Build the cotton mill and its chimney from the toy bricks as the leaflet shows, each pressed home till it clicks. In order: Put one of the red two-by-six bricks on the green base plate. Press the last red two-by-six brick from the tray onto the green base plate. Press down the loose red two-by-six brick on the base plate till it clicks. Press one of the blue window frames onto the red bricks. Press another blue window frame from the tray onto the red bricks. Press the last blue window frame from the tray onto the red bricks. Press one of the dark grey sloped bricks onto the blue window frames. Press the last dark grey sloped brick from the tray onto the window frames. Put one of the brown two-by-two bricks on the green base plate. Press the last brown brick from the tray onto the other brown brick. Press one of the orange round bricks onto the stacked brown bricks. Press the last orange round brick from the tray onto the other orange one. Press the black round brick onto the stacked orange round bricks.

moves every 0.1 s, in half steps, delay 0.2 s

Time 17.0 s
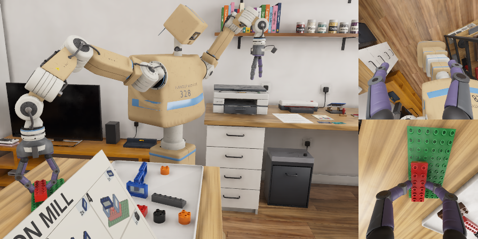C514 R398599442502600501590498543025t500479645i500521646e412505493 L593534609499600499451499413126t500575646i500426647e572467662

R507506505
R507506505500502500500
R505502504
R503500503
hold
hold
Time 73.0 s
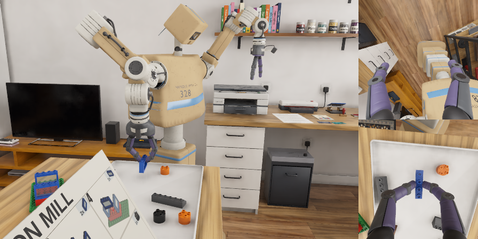C514 R467589479503597524600499491009t500489645i500514646e429485492 L593534609499600499451499413126t500575646i500426647e572467662

R499482502
hold
hold
hold
R483496493
R466492484
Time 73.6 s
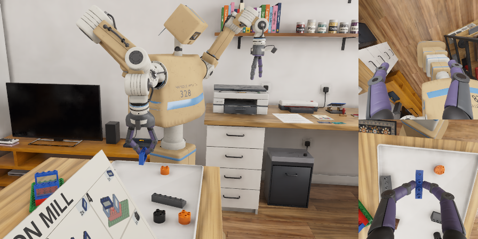C514 R467585479503597524600499491009t500489645i500514646e429483495 L593534609499600499451499413126t500575646i500426647e572467662

R446488473500498500500
R432486465500494500500
R422486459500486500500
R413486453498476499500
R410486452497472501500e521488496
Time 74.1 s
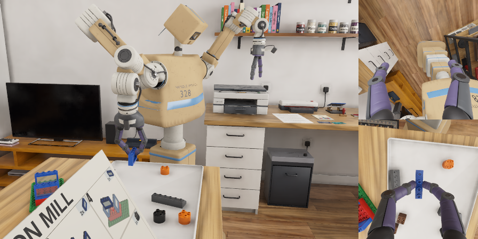C514 R455583473503597525600498494009t500489645i500514646e427481498 L593534609499600499451499413126t500575646i500426647e572467662

R407484453497472501500e525490491
R405482452499470502500
R404482454500470500500
R407484453500470500500
R407486453499472502500
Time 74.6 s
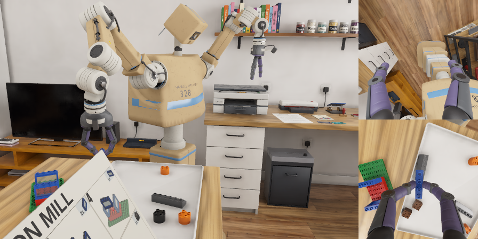C514 R432580460498597525598498519009t500489645i500514646e433480495 L593534609499600499451499413126t500575646i500426647e572467662

R416492457499476502500
R425496462499480502500
R442508472499486502500
R465518485
R485518494
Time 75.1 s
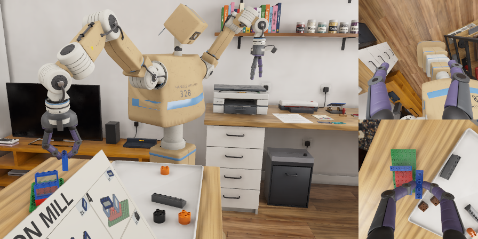C514 R410578448493597524592497539009t500489645i500514646e436487487 L593534609499600499451499413126t500575646i500426647e572467662

R496512500
R501506503
hold
hold
hold
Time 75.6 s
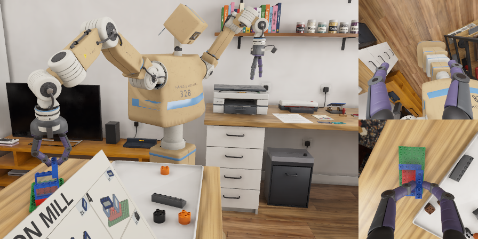C514 R408582447492597524591498540009t500489645i500514646e435490485 L593534609499600499451499413126t500575646i500426647e572467662

R499500502492500494500
R497504501485502489500
R497504503481502488500
R497504507484500491500
R500504506
